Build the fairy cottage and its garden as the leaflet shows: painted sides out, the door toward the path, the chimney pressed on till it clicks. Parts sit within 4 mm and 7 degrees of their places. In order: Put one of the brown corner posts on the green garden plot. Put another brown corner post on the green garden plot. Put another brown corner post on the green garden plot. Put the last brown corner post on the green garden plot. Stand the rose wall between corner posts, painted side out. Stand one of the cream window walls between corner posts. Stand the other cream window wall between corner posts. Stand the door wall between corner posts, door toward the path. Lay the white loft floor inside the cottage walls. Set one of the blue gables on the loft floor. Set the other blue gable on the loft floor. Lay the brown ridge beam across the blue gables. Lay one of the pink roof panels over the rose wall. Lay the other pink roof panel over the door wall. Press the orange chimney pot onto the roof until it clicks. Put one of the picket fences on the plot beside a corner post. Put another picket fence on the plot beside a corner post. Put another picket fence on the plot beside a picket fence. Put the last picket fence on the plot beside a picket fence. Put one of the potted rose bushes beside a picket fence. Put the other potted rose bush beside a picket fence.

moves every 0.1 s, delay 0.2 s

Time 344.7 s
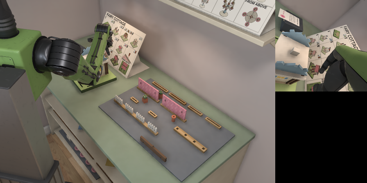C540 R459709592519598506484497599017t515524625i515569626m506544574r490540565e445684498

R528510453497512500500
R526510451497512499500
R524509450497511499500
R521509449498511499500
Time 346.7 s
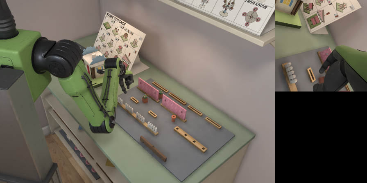C540 R487726526519597484533509594017t515524625i515569626m506544574r490540565e464702443

R499498497 B446501467
B451501468
B463501475
B479500486
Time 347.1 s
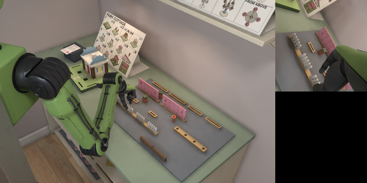C540 R489725493517597482542509590017t515524625i515569626m506544574r490540565e459702417

R501501504
R501502505
hold
hold
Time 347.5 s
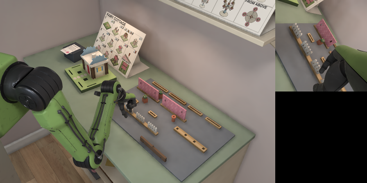C540 R490725483517597482545509589017t515524625i515569626m506544574r490540565e456702404

hold
hold
hold
hold
